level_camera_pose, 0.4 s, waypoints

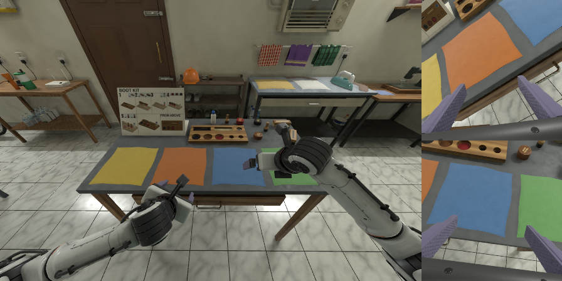R 201 421 347, 0 82 57, 100 0 0, 128. L -124 487 289, -4 71 70, 90 33 -30, 98. Base. Head 0 40. Camera 1378, 0 64 77, 100 0 0
R550605337500582557600500500128 L469622322496571570590533470098 B500500500 E500500

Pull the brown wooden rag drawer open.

L475632316498564577574553458087
